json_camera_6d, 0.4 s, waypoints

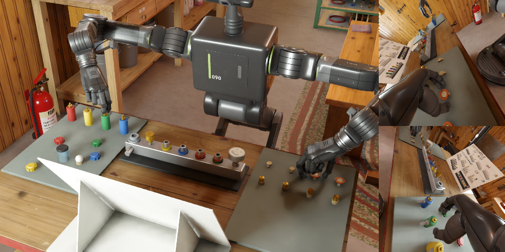R -290 -68 1536, 1 83 55, 46 49 -74, 43, tips 15 18 124, 24 75 125, 6 75 125, -10 40 66, -22 39 59. L 372 140 1360, 0 83 56, 99 8 -12, 42, tips 15 -18 124, 24 -76 126, 7 -75 125, -10 -40 66, -21 -40 59. Base. Camera 896, 0 -83 -56
{"right": {"position": [-0.290, -0.068, 1.536], "rotation": [0.889, -0.257, 0.379, 0.458, 0.490, -0.742], "gripper": 0.043, "thumb": [0.015, 0.018, 0.124], "index": [0.024, 0.075, 0.125], "middle": [0.006, 0.075, 0.125], "ring": [-0.010, 0.040, 0.066], "little": [-0.022, 0.039, 0.059]}, "left": {"position": [0.372, 0.140, 1.360], "rotation": [0.149, -0.552, 0.820, 0.989, 0.081, -0.124], "gripper": 0.042, "thumb": [0.015, -0.018, 0.124], "index": [0.024, -0.076, 0.126], "middle": [0.007, -0.075, 0.125], "ring": [-0.010, -0.040, 0.066], "little": [-0.021, -0.040, 0.059]}, "base": [0.000, 0.000, 0.000]}

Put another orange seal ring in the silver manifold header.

{"right": {"position": [-0.290, -0.068, 1.536], "rotation": [0.889, -0.258, 0.379, 0.458, 0.490, -0.742], "gripper": 0.043, "thumb": [0.015, 0.017, 0.124], "index": [0.024, 0.075, 0.125], "middle": [0.006, 0.075, 0.125], "ring": [-0.010, 0.040, 0.066], "little": [-0.021, 0.039, 0.059]}, "left": {"position": [0.372, 0.141, 1.360], "rotation": [0.148, -0.551, 0.821, 0.989, 0.081, -0.124], "gripper": 0.023, "thumb": [0.015, -0.029, 0.124], "index": [0.024, -0.063, 0.126], "middle": [0.007, -0.064, 0.125], "ring": [-0.010, -0.040, 0.065], "little": [-0.021, -0.040, 0.059]}, "base": [0.000, 0.000, 0.000]}
